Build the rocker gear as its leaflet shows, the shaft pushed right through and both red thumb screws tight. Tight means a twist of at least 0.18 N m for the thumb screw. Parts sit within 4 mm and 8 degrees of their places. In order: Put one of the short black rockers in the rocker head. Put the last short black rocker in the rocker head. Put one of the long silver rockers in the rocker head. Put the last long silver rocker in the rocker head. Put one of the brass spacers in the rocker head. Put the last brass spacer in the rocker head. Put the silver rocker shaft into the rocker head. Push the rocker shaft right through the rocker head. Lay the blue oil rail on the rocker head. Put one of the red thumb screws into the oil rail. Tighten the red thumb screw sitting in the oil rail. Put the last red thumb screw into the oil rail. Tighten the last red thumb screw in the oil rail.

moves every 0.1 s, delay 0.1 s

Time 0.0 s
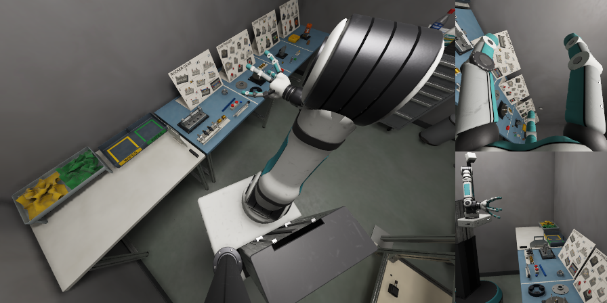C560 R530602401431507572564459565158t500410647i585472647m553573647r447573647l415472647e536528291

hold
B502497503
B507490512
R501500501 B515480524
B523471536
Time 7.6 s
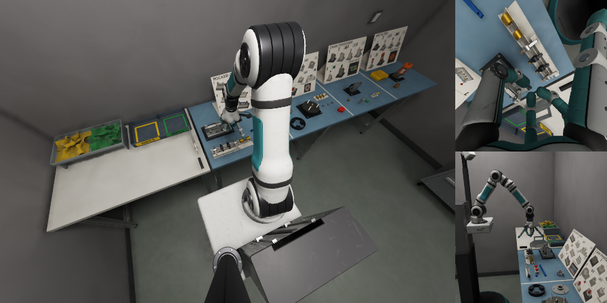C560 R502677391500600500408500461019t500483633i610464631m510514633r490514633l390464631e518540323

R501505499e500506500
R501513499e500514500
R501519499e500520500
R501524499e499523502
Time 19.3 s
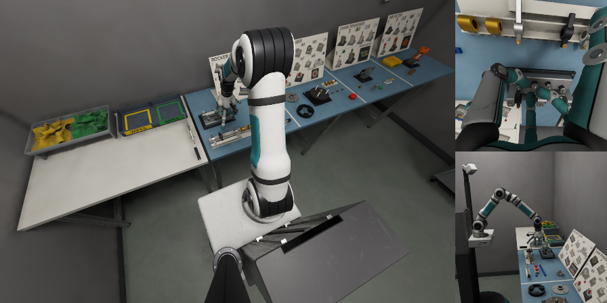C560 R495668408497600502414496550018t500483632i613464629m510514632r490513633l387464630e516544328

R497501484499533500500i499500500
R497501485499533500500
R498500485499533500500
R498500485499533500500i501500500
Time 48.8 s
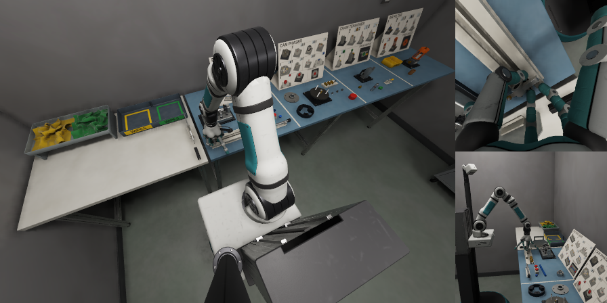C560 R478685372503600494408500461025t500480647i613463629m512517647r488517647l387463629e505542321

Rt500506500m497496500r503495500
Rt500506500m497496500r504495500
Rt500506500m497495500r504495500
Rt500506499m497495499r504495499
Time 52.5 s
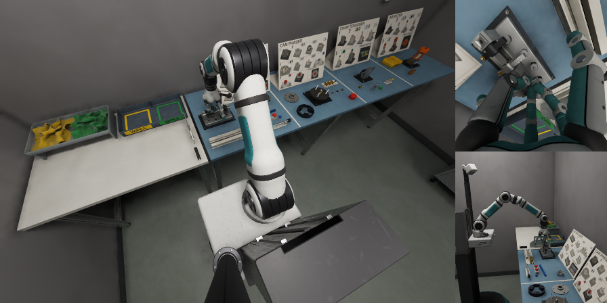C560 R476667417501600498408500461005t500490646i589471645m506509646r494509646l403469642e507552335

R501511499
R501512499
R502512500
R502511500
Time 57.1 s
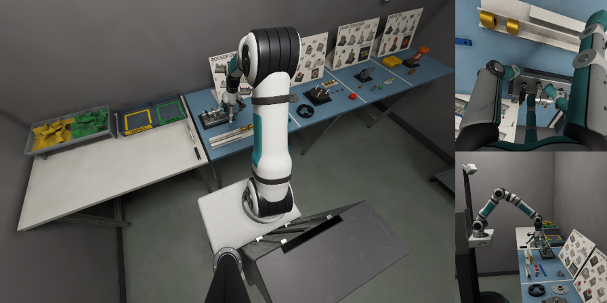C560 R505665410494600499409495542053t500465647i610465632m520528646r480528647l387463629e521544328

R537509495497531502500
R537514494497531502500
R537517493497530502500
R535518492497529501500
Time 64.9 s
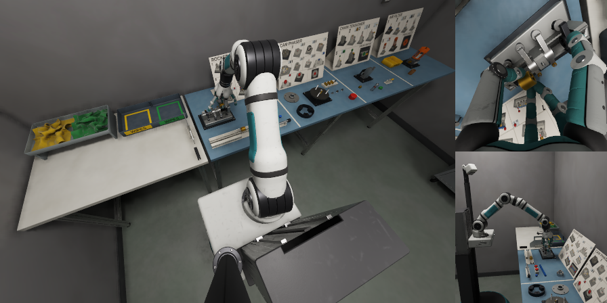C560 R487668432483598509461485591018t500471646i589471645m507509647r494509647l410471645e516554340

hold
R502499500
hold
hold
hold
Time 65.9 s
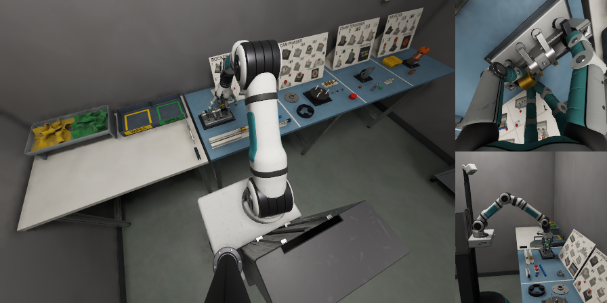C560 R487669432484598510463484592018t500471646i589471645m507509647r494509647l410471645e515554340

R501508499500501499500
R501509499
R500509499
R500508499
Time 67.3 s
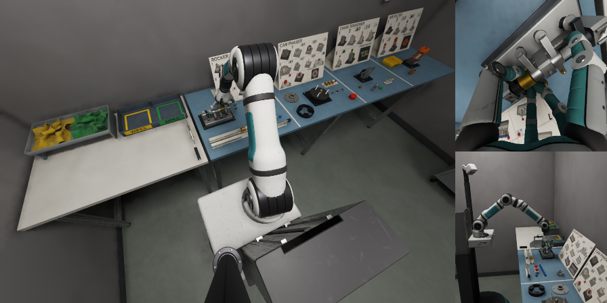C560 R487676432485598511465485593021t500468647i589471645m508510647r494510647l410471645e515557342

Rt500496500i504499498m503505500r496505500l496499498
Rt500492500i514496493m507511500r490512499l487496493
Ri513496493m511517499r486517498l484495490
Ri521493486m513518499r483520499l485495490
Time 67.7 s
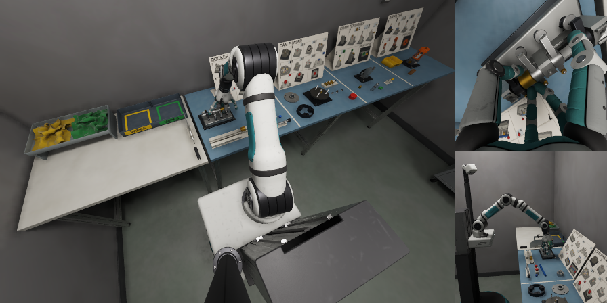C560 R488676432485598511465484593028t500464646i590470644m509513646r494512645l405470642e515557342

Rt500500501m513515500r483517500l489496492
Rt500502501i509497492m510510501r486512501l493497494
Rt500503500m501500501r494504501
Rm496495501r504495502l498499498
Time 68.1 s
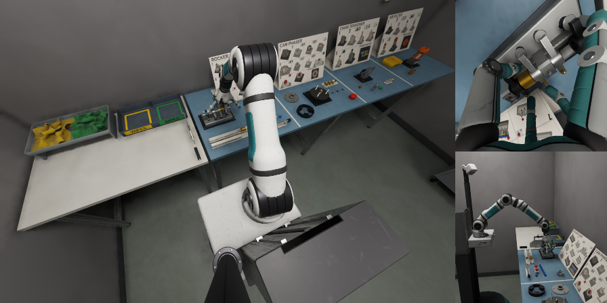C560 R487676432485598511465485593062t500461647i610464631m522531645r476532644l389464631e515557342

Rt500503500m495494501r507492502
Ri501500499
Rt500503500m498498500r504496500l499500499
Rt500503500r503497500
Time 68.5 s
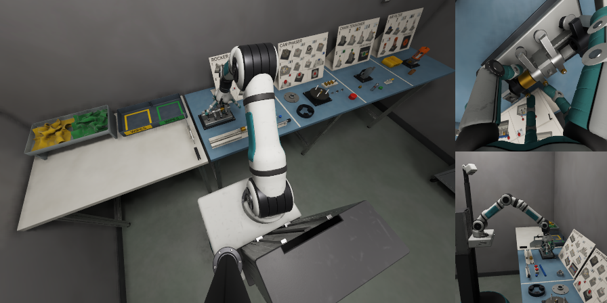C560 R487676432485598511465485593053t500465647i612464629m519527647r479528647l388463630e515557342

Rt500503500r502497500
Rt500503500m500499500r502496500l498500498
Rr502496499
hold
R500499499r502496499l497499497
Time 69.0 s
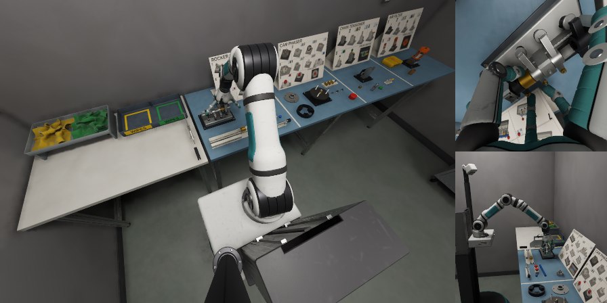C560 R487676432485598511465484593048t500468647i613464629m518526647r481527647l389464631e515557342

R500498499r502495498
R500496499t500501499
R501493499l498499498
R501491499r502496498
R501488499r502497499l499499499
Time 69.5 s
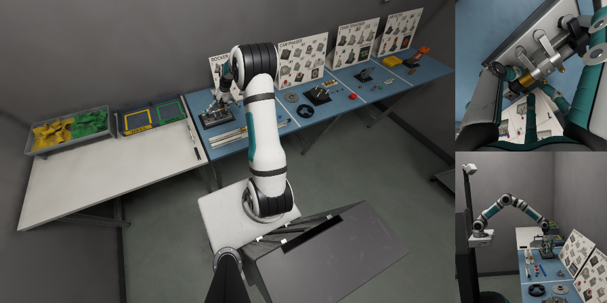C560 R487674432485598511465485593045t500469646i613464629m518525647r482524646l388464630e515556341

R501485499
R501484500r500501500
R500486500r498502501
R500488500r498503501
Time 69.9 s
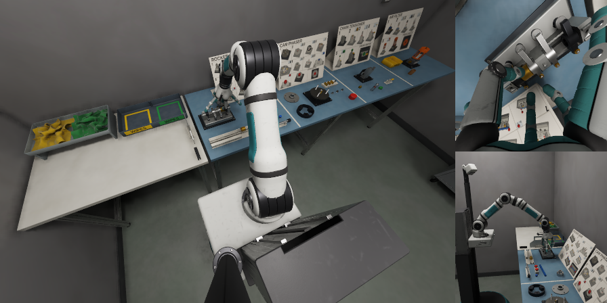C560 R487669432485598511465484593044t500469646i613464629m518525647r484522645l387463629e515554340

R501492499
R501496499
hold
hold
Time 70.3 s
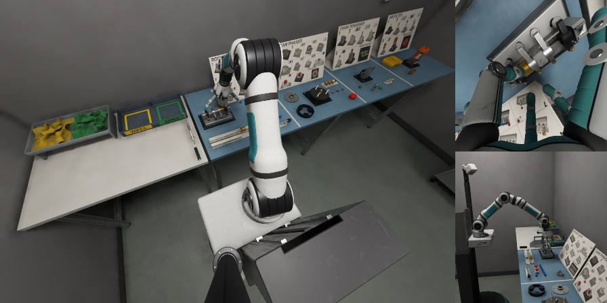C560 R487666432485598511465484593046t500469646i613464629m518525647r482525646l387463629e515553338

hold
R505499495t500496500m502503500r498504500
R511499489499500498500
R520498480499499496500r498503500
R527498472499499494500
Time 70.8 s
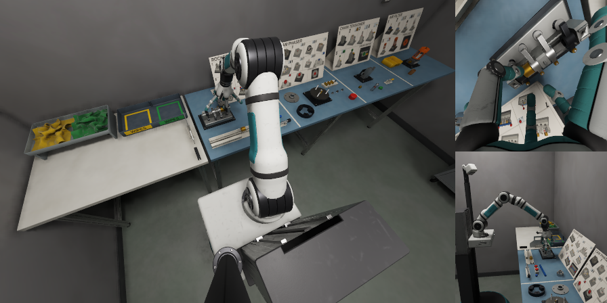C560 R489666430486599510465485593051t500466646i613464629m520527647r481527646l387463629e516552337

R532498467499499493500
R533501465498500492500
R533506466498500492500
R531512468498499492500
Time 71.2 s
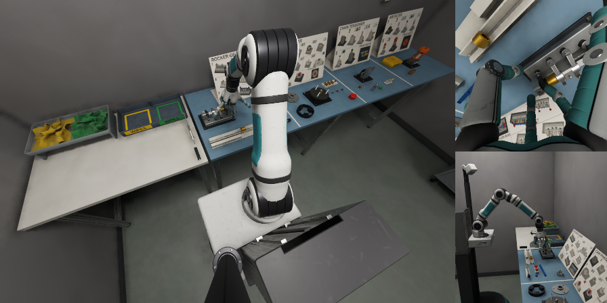C560 R502666417496600509463490592054t500465646i613464629m520528647r480528646l387463629e519544329

R529518470498499493500
R525520473498500494500
R518516480499500495500
R512510488499500497500
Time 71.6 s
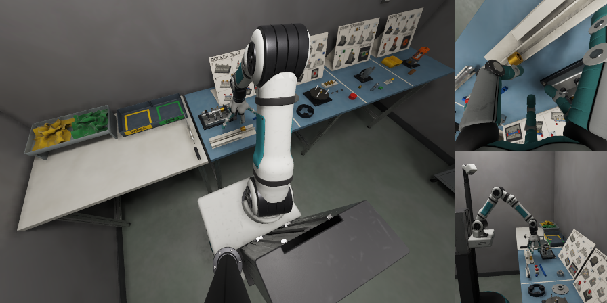C560 R515673404506600506462496592054t500465646i613464629m520528647r480528646l387463629e522541326

R506504494
hold
hold
R502502499
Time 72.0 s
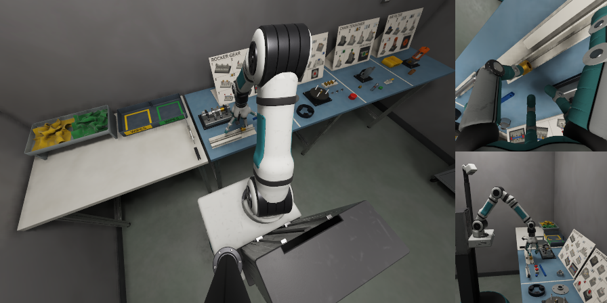C560 R518676401508600505461498592054t500465646i613464629m520528647r480528646l387463629e522541326

R504506498
R506512498500500499500
R507517498
R505518498
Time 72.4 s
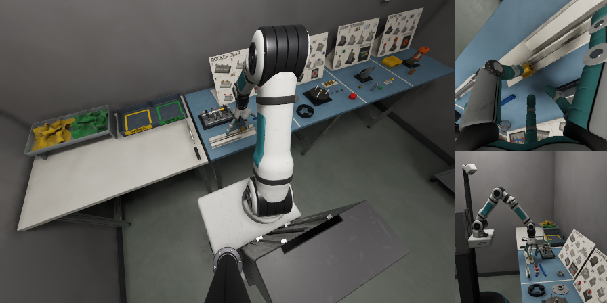C560 R520681400509599505461499592054t500465646i613464629m520528647r480528646l387463629e522543329

R503516498
R502512498
R501507499
R500503499
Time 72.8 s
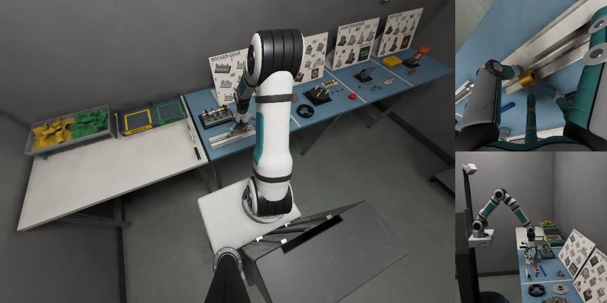C560 R521687400509599505461499592054t500465646i613464629m520528647r480528646l387463629e522546332

hold
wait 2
Rt500502500m498497500r502497500
Rt500504500m497496500r503496500
Rm497496500
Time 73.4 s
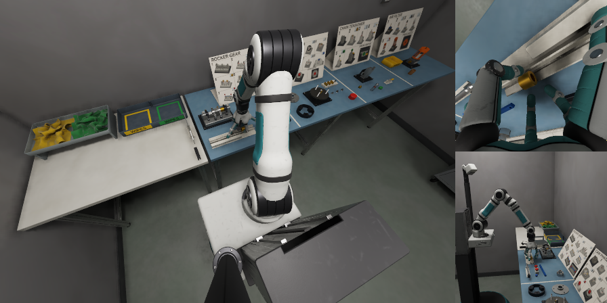C560 R521687400509599505461499592051t500467646i613464629m519527647r480527646l387463629e522546332

Rt500504501m497496500r503496500
Rt500504500m497496500r503496500
Rt500499500m497496500r503496500
Rm497496500r503496500
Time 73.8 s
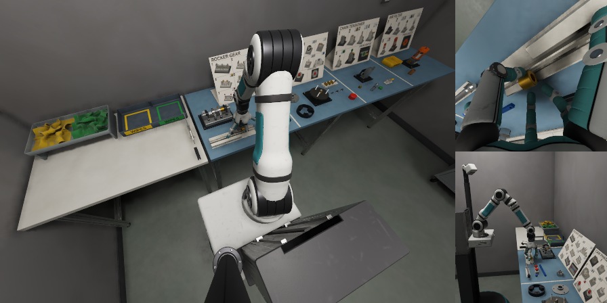C560 R521687400509599505461499592041t500470647i613464629m516522647r484523647l387463629e522546332

Rm497495500r503496500
Rm497495500r503496500
Rm497495500r503496500
Rm496495500r503496500
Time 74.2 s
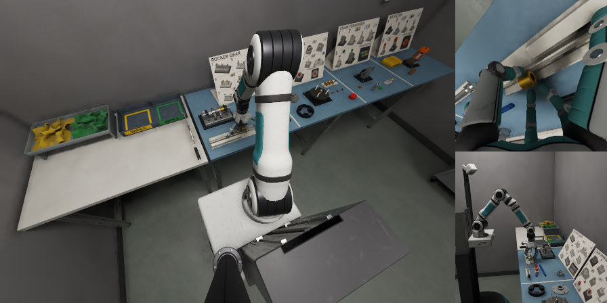C560 R520687400509599505461499592034t500468647i613464629m513517647r487518647l387463629e522546332

Rm496495500r503496500
Rm496495500r503495500
Rm496495499r503495500
Rm496495499r503495500
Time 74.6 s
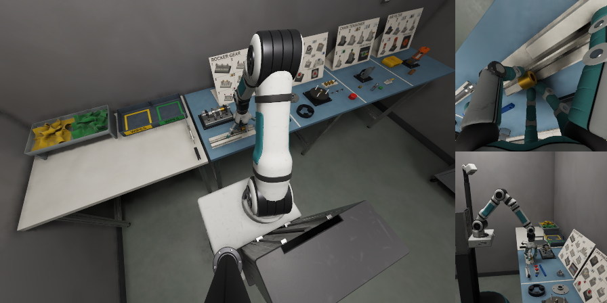C560 R521687400509599505461499592026t500468647i613464629m508511647r490513647l387463629e522546332

Rm496495499r504495499
Rm500499499r504495499
hold
Rt500506498i500500501m496494496r504495496l501501501
Rt500512495i498501503m492490493r506492493l504502504
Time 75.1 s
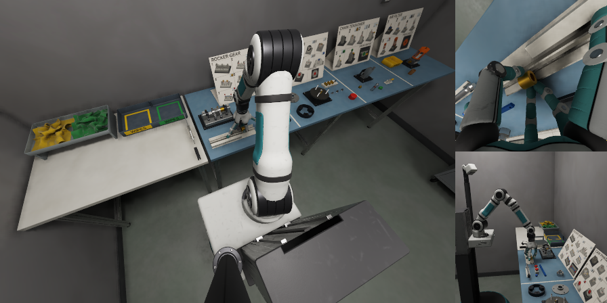C560 R520687400509599505461499592021t500468647i613464629m508510647r493509648l387463629e522546332

Rt500516493i494502505m490487491r508488490l507502506
Ri494502505m490487491
Rt500513494i494502505r508489492l506502505
Ri494502505m491486491l506502505
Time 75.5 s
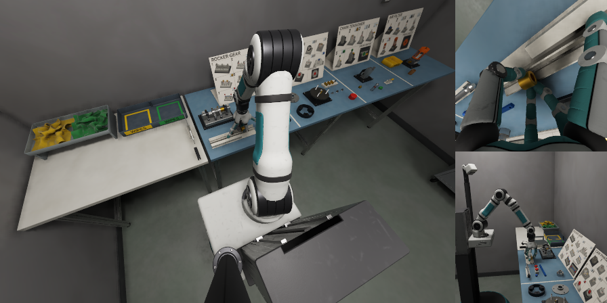C560 R520687400509599505461499592018t500471646i608465633m506509647r494509646l394465635e522546332

Ri494502505l506502505
Ri494501505l505502504
Ri493501505
hold
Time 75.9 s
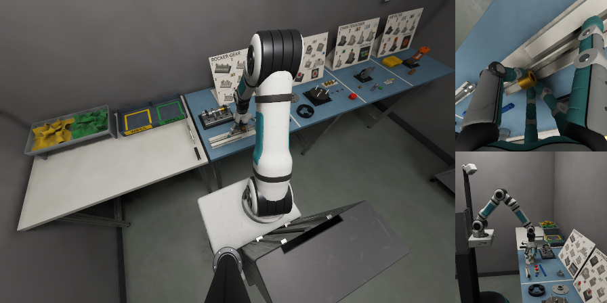C560 R520687400509599505462499592018t500470646i605467636m506509647r494509646l400467640e522546332

hold
R502497499i494501504m491486490
R501493499
R497485501501499500500t500513495i494501504
R490476504
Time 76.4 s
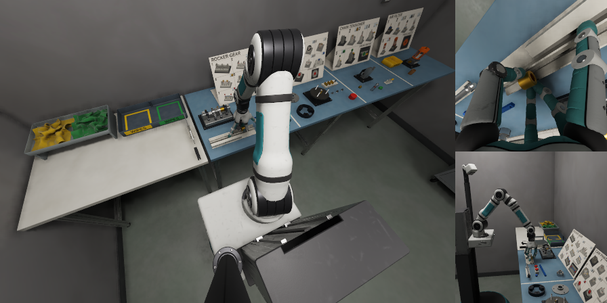C560 R520686400509599505462499592018t500470646i600468640m506508647r494508646l401468640e522545331

R480468509502500500500
R471464513502500500500
R464467516502500501500
R460474517503500502500
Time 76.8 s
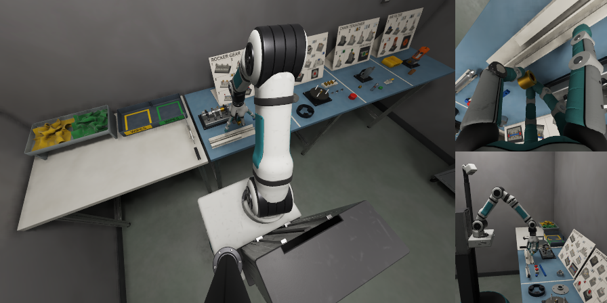C560 R512673404509599508461496592018t500469646i597468642m506508647r493508646l401468640e520542326

R456482519503500502500
R454489520503500502500
R453495522504500502500
R453499521504500502500
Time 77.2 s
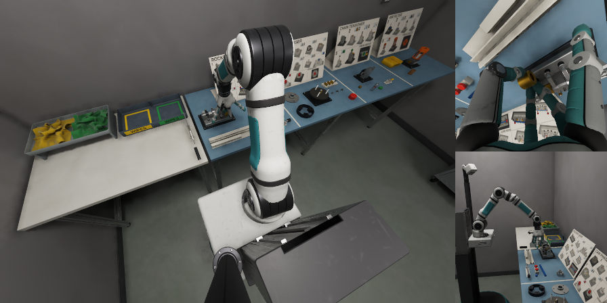C560 R493665412507599512461492592018t500469646i597468642m506508647r493508646l401468640e514543326

R454503520503500502500t500515493m493487491
R458506518503500502500
R469505514503500501500
R480503508502500501500
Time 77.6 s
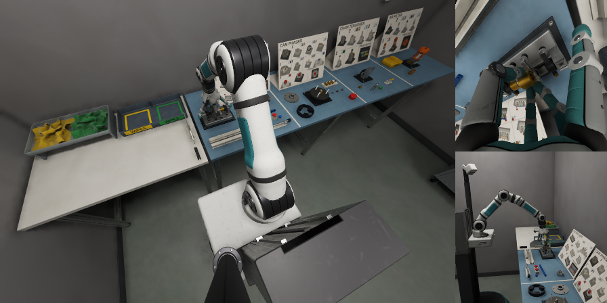C560 R474667421505599516462487592018t500469646i597468642m506507647r494508646l401468640e505550332

R492501503
hold
R501499500
hold
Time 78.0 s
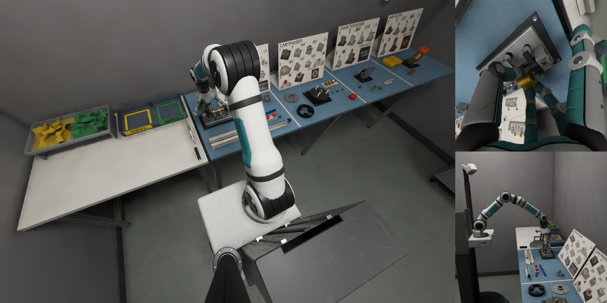C560 R468668423504598518462485591017t500469646i597468642m506507647r494508646l401468640e502553334

hold
R502500499500500501500
R503501500
R503503500500501502500
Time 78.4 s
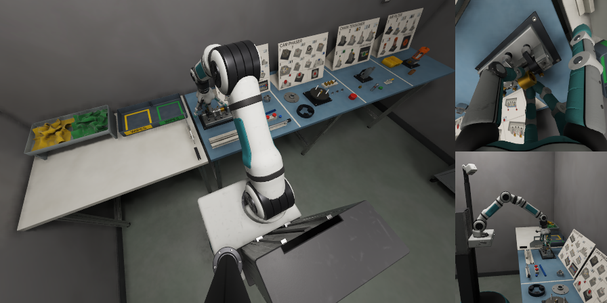C560 R468668424503598518462485591017t500469646i597468642m506507647r494508646l401468640e502553334

R503505501500501502500r507489492
R502507500
R501508500
R501509499
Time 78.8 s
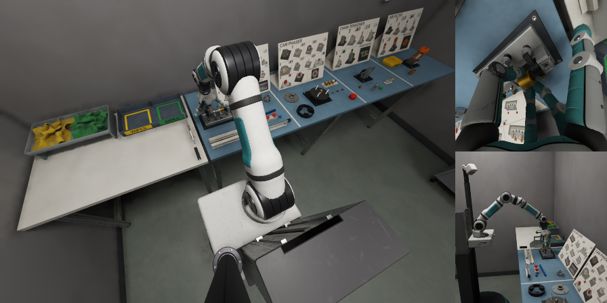C560 R468671424502598518463484592017t500469646i597468642m506507647r494507646l401468640e503553335

R501509499
R501508499
R501505500
R501502500
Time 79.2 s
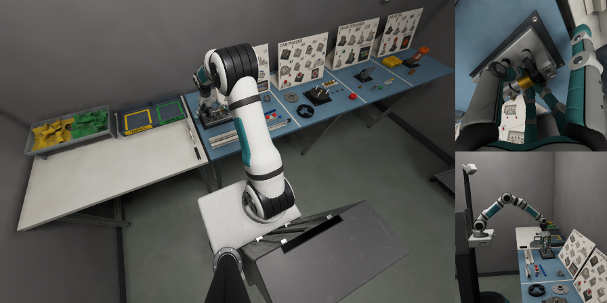C560 R468675424502598518463484592017t500469646i597468642m506507647r494507646l401468640e502555336

hold
hold
Rt500511496m495491494r505492495
Rt500504499m498497498r502497498
Rt500499500m500501500r500501500
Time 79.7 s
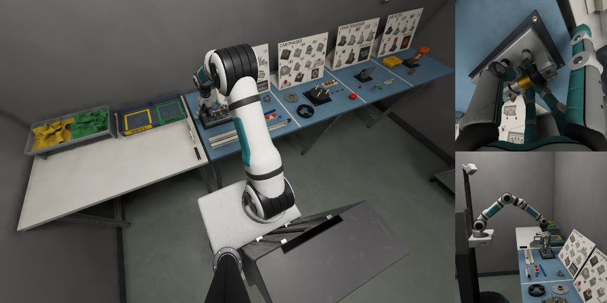C560 R468676424502598518463484592018t500468647i597468642m506507647r493507646l401468640e502556337

Rr500501500
Rm501501500r500501500
Rt500500499
Rt500498500m503503500r498503500
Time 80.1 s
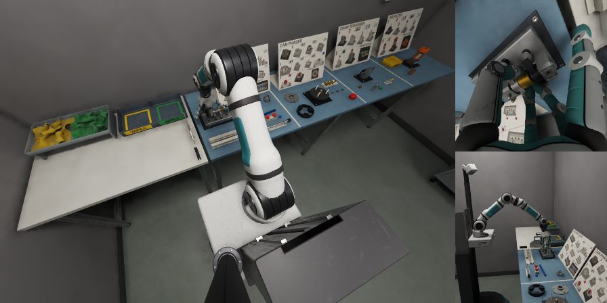C560 R468676424502598518463484592021t500467647i597468642m506509647r492508646l401468640e502556337

Rt500493500i505498496m507508500r495508500l496498497
Rt500492500i509497494m511514500r492513501l494498496
Rt500495500i512496491m514518500r488517501
Rt500499500i510497492m515519500r487517501l492497493
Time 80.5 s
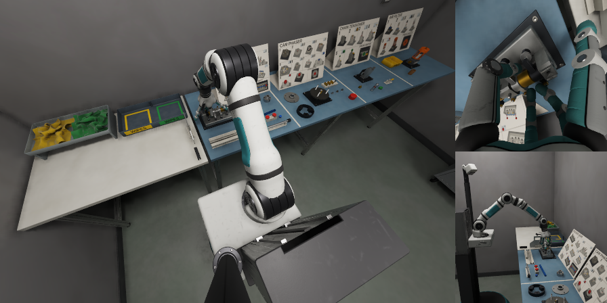C560 R468675424502598518463484592037t500460647i603466638m511517645r490516645l398467638e502556337

Rt500502500i507498494m513515500r488514501
Rt500503500i504499496m506506500r492509500l494498495
Rt500503500m498497502r500499501l495499496
Rt500503500i503499497m495493502r504495501
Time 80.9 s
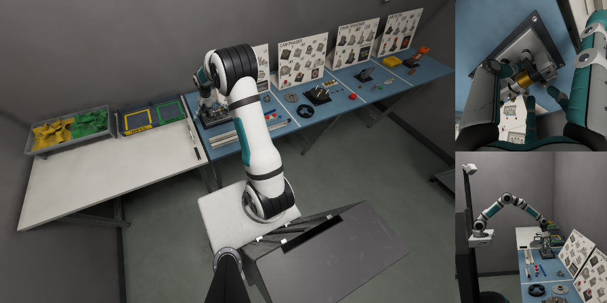C560 R468676424502598518463484592062t500462647i610464632m524532645r477532646l393465634e502556337

Rt500503500i503499498r505494500l496499496
Rm497496500l497499497
Rt500502500i503499497l497499497
Rt500503500
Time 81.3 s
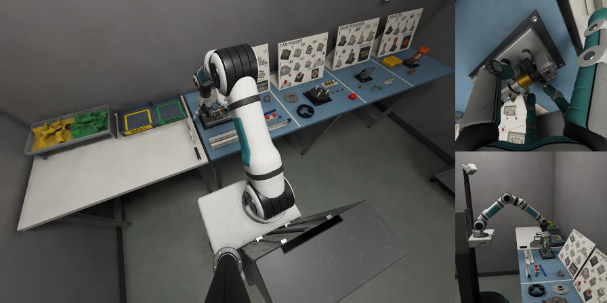C560 R468676424502598518463484592050t500465647i611464631m519525647r481526647l390465632e502556337

Rt500503500r500499500
Rt500503500l496499496
Rl497499497
Rt500503500
R501498499
R501497499t500503499
R501495500r501498500
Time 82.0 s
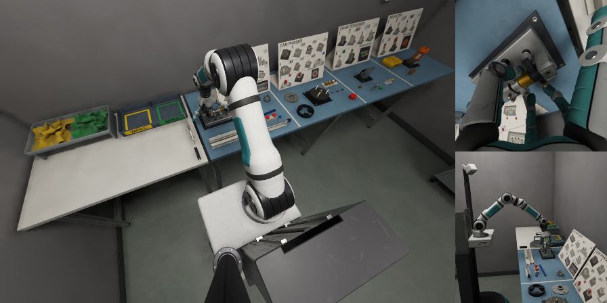C560 R468676424502598518463484592048t500468647i613463629m518525647r481526647l389464631e502555336

R501492500
R502489500r500499500
R502487499
R501485499t500499500
